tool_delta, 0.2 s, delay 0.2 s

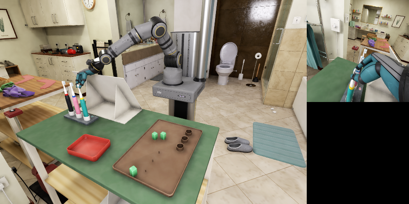R -418 280 818, -33 81 -47, -85 -5 52, 2, tips 13 28 104, 15 47 106, 6 38 53. Base. Camera 507, -2 43 90, 100 4 0

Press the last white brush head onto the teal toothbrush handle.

R499500501500500500504t500496500i499503500m500499501 B500500500
